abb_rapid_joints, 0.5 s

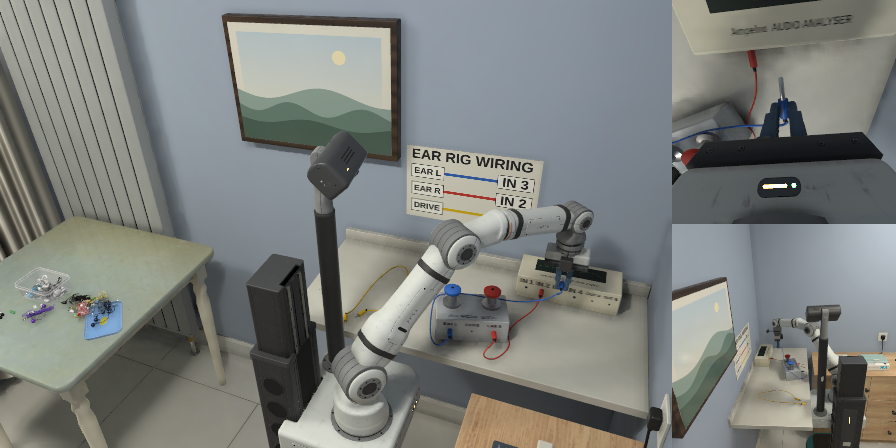R joints -47 36 66 0 79 -42, 491 464 132, 0 0 -100, 100 -1 0, 13. Torso joints 367. Base. Camera 467 -901 1144, -37 76 -53, 91 40 -6
MoveAbsJ [-47.2,35.7,65.5,-0.1,79.1,-42.0], vmax, fine, tool0;
g_MoveTo 12.8;
Set_torso [367.5];
Set_base [0.0,0.0,0.0];

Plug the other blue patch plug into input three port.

MoveAbsJ [-47.1,36.1,68.5,-0.1,75.5,-42.0], vmax, fine, tool0;
g_MoveTo 0.0;
Set_base [0.2,0.0,0.0];
